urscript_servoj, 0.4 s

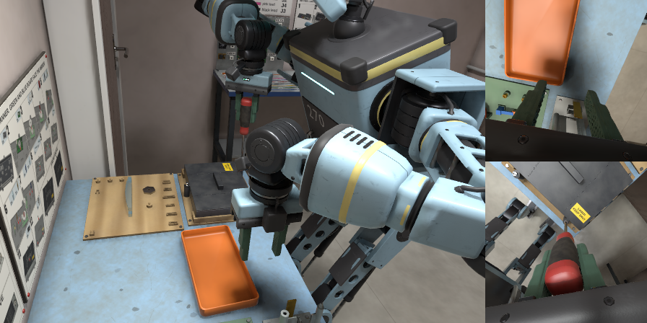R joints 140 30 -96 133 -68 79 45, 301 -85 1045, -1 1 -100, 82 -57 -2, 29. L joints 113 71 -88 126 -90 91 -35, 392 321 960, 0 0 -100, -100 1 0, 50. Torso joints 430. Base. Camera 599 758 1399, -30 -82 -48, -95 29 9
servoj([2.4434, 0.5199, -1.6744, 2.3251, -1.1839, 1.3875, 0.7798]) # right
rq_move(188) # right
servoj([1.9729, 1.2382, -1.5391, 2.2064, -1.5642, 1.5866, -0.6176]) # left
rq_move(138) # left
set_torso([0.430])
set_base([0.000, 0.000, 0.0000])

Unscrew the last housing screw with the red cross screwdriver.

servoj([2.3303, 0.5138, -1.5690, 2.3211, -1.2353, 1.5030, -0.1596]) # right
rq_move(255) # right
servoj([1.9765, 1.2374, -1.5368, 2.2070, -1.5614, 1.5898, -0.6163]) # left
set_torso([0.429])
set_base([0.000, 0.000, 0.0001])
